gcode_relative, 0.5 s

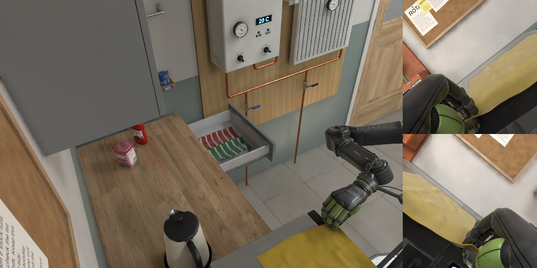R 585 -113 1147, 58 7 -81, 80 10 59, 0, tips 16 46 120, 20 57 124, 4 57 123, -13 57 122, -27 59 109. L 585 116 1148, 58 -5 -81, -81 7 -59, 4, tips 15 -38 124, 21 -57 125, 4 -58 125, -12 -57 122, -28 -59 109. Base. Camera 1131 258 2002, -29 -73 -62, -90 43 -9

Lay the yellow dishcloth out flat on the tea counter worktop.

T1 G91 G1 X0.8 Y0.7 Z4.3 A-0.2 B2.9 C0.0 S0.0
T1 M100 (thumb) -0.8 -3.0 3.4
T1 M100 (index) 0.7 -0.4 1.4
T1 M100 (middle) -0.1 -0.5 1.1
T1 M100 (ring) 0.0 -3.3 0.1
T1 M100 (little) 0.1 -2.7 0.0
T2 G91 G1 X0.9 Y-1.0 Z4.8 A0.5 B3.2 C0.1 S0.0
T2 M100 (thumb) 0.9 -12.1 -4.8
T2 M100 (index) -0.4 7.8 -2.0
T2 M100 (middle) -0.1 4.8 -1.3
T2 M100 (ring) 0.0 1.6 0.1
T2 M100 (little) -0.1 1.7 0.1
